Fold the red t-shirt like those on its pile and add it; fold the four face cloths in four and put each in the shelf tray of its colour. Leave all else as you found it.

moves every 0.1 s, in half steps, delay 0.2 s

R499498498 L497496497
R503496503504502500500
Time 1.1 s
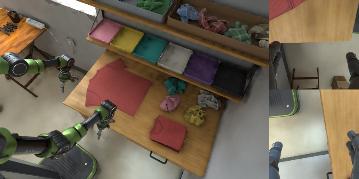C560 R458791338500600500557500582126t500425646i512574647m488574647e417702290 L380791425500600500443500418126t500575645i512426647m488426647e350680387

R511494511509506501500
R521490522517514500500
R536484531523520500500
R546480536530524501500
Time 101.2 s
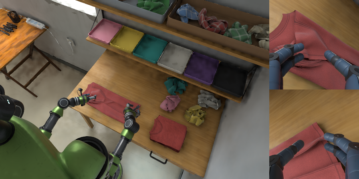C560 R507796378528578556566527430040t500471646i512528647m488528646e463760258 L426793402533572561594470485040t500529645i512472646m488472647e358756291

R512500530462480508500 L582498451470518527500
R512502530465480509500 L590498444471520524500
R509504529468480510500 L595500440473518523500
R508506527469482510500 L598500437473518523500
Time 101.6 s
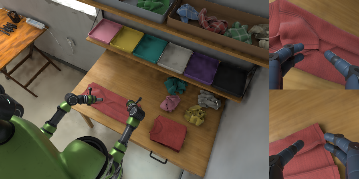C560 R509795383520590539574513434040t500471646i512528647m488528646e471760274 L439792395525585546596484479040t500529645i512472646m488472647e359759303

R507508523471482509500 L600500436473518523500
R506508521469482510500 L598502437472518522500
R505510518469482510500 L596504437472518522500
R501510515475484508500 L596508437475516518500
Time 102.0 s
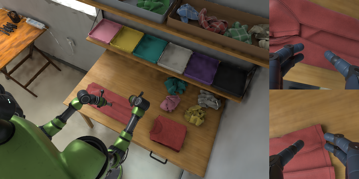C560 R510797388511597523580505441040t500471646i512528647m488528646e479757289 L455793385515594530595493471040t500529645i512472646m488472647e368760316

R500514511481488507500 L593512436480514514500
R498516507487490505500 L591522435482512509500
R500518504491492504500 L587530436484512508500
R500522504491494504500 L586540439485510506500
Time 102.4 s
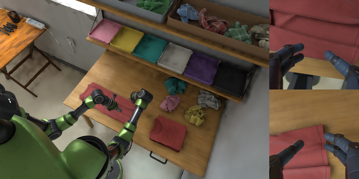C560 R511799390505600509585500448040t500471646i512528647m488528646e484753300 L472795374506599514593500462040t500529645i512472646m488472647e382759326

R500522504491494505500 L582544440486510508500
R499522503493494505500 L569544450487508505500
R498516501494496502500 L551536461489508504500
R498510501 L529522476
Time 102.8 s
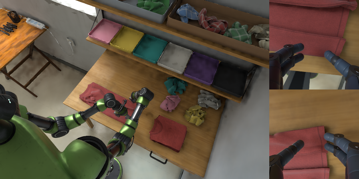C560 R511803391502600503588500452040t500471646i512528647m488528646e486751304 L486801363501600505590501457040t500529645i512472646m488472647e393757330

hold
hold
hold
hold
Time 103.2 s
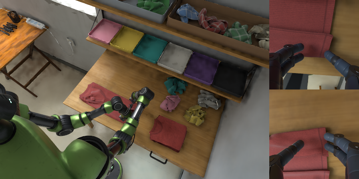C560 R511805392501600500588500453040t500471646i512528647m488528646e487750306 L494806358499600501589501454040t500529645i512472646m488472647e399755331

hold
hold
hold
L496498500
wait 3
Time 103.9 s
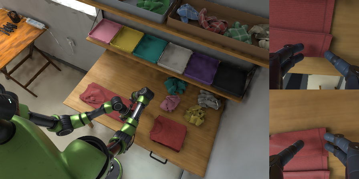C560 R511805392501600500588500453040t500471646i512528647m488528646e487750306 L494806358500600500589501454040t500529645i512472646m488472647e399755331

hold
R497502497 L497502499
R497504497 L496504500
R495508498501498502500 L496506501
R495508498 L496506501
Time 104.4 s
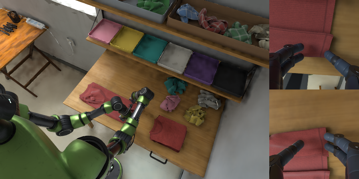C560 R511806392501600500588500453040t500471646i512528647m488528646e487750306 L493806358499600500589501454040t500529645i512472646m488472647e399755331

R495508498 L496506501
R497508497 L496506501
R497510497 L496506501
R497510499 L498508501499498498500
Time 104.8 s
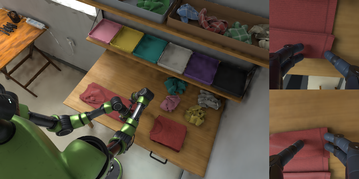C560 R510807391500600500589500454040t500471646i512528647m488528646e487750306 L493807358499600500589501453040t500529645i512472646m488472647e399755331

R497510499 L497508499
R497510499 L497510499
R497510499 L497508499500500500500
R497510499 L497510499
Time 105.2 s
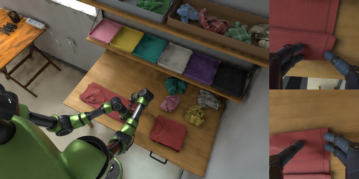C560 R510809391500600500589500454040t500471646i512528647m488528646e487750306 L493809359500600500589500454040t500529645i512472646m488472647e398755331

R498508501 L497508499
R498508501 L499510498
R497510499 L497510499
R497498499 L498496501
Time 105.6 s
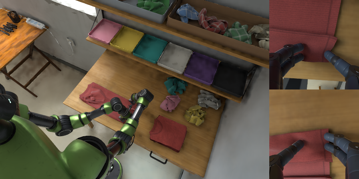C560 R510811391500600500589500454040t500471646i512528647m488528646e487750306 L493811359500600500589500454040t500529645i512472646m488472647e398755331

L498494501
hold
hold
Rm500500501
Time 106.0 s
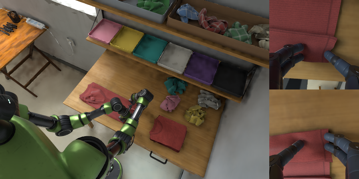C560 R510811391500600500589500454040t500471645i512528647m488528646e487750306 L492811359500600500589500454040t500529645i512472646m488473646e398755331

Rt500499500
hold
R499502498 L499502498
L499504498
R499502498 L499506498
hold
